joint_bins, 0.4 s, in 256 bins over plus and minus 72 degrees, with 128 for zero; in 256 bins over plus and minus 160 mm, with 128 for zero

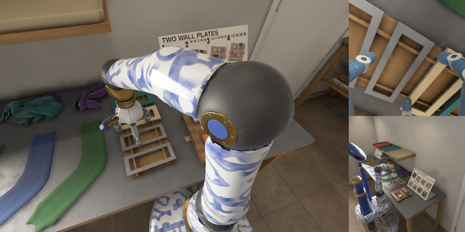R joints -22 3 7 112 0 64 25, 377 179 52, 1 1 -100, 100 9 1, 108, tips 0 -62 147, 54 31 146, -54 31 146. Torso joints 275. Base. Head -16 50. Camera 14 130 535, 62 -18 -77, -28 -96 0

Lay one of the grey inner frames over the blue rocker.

128 130 128 132 128 122 128 194 128 128 128 128 128 128 128 128 128 128 128 128 128 128 128
